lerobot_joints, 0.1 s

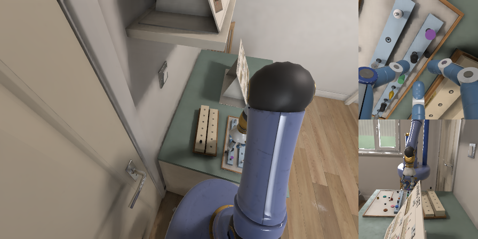R joints -25 29 -28 125 26 31 -113, 427 7 92, 0 0 -100, -1 100 0, 28, tips 0 -22 147, 19 11 147, -19 11 146. Torso joints 587. Base. Camera 11 172 782, 57 17 -80, 28 -96 0
{"j1.pos": -25.0, "j2.pos": 29.4, "j3.pos": -27.5, "j4.pos": 125.2, "j5.pos": 26.1, "j6.pos": 31.0, "j7.pos": -112.5, "grip.pos": 20, "thumb_x.pos": 0.0, "thumb_y.pos": -21.8, "thumb_z.pos": 147.0, "index_x.pos": 19.2, "index_y.pos": 11.2, "index_z.pos": 146.8, "middle_x.pos": -18.8, "middle_y.pos": 11.3, "middle_z.pos": 146.4, "t1.pos": 586.7, "forward.pos": 0.0, "left.pos": 0.0, "turn_left.pos": 0.0}

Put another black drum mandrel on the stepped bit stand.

{"j1.pos": -22.9, "j2.pos": 30.9, "j3.pos": -26.1, "j4.pos": 125.3, "j5.pos": 27.1, "j6.pos": 29.1, "j7.pos": -114.3, "grip.pos": 20, "thumb_x.pos": 0.0, "thumb_y.pos": -21.9, "thumb_z.pos": 147.0, "index_x.pos": 19.2, "index_y.pos": 11.4, "index_z.pos": 146.7, "middle_x.pos": -18.9, "middle_y.pos": 11.4, "middle_z.pos": 146.3, "t1.pos": 586.7, "forward.pos": 0.0, "left.pos": 0.0, "turn_left.pos": 0.0}
